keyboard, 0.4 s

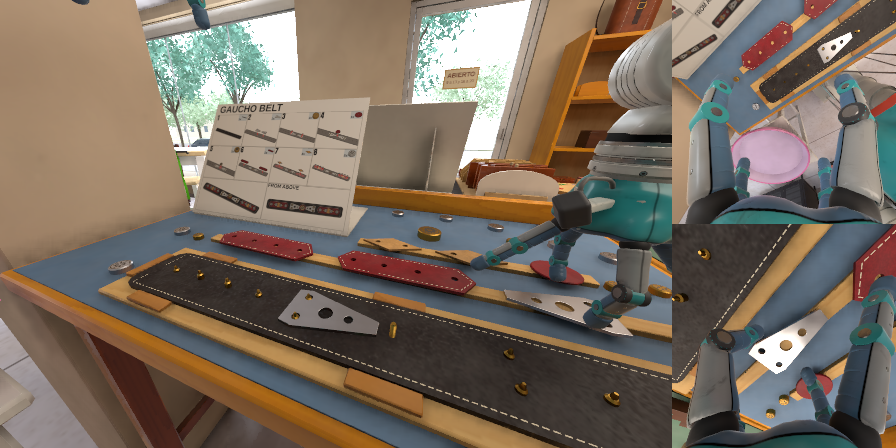R 264 164 200, 0 100 0, 38 0 92, 62, tips 0 -37 124, 96 0 109, 0 38 123, -96 0 108. L -172 -123 265, 0 100 0, 98 0 -19, 126, tips 0 73 123, 73 0 123, 0 -73 123, -73 0 123. Base. Camera 1059, 0 38 92, 100 0 0

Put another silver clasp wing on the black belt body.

R> f18 w2 x15 thumb 0 7 0 middle 0 -5 0
